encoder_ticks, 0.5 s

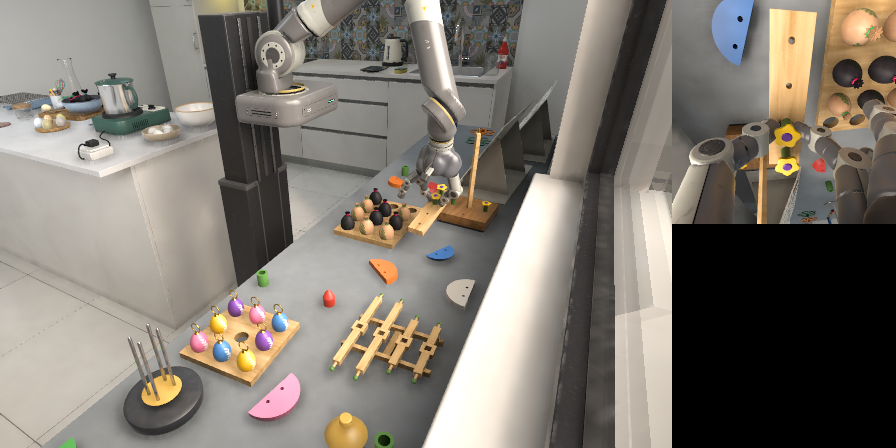R joints -16 50 -26 111 -109 -51 -30, 536 33 936, -7 28 -96, -99 12 11, 10, tips 0 -16 176, 30 95 176, 0 18 177, -30 104 173. Torso joints 923. Base. Camera 840 -1044 1451, -45 76 -48, 87 49 -3
1865,2616,1757,3307,803,1464,1706,10,0,-16,176,30,95,176,0,18,177,-30,104,173,923,0,0,2048

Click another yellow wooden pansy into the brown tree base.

1801,2664,1780,3213,804,1464,1834,0,0,-10,173,30,95,176,0,8,174,-30,109,169,923,0,0,2048
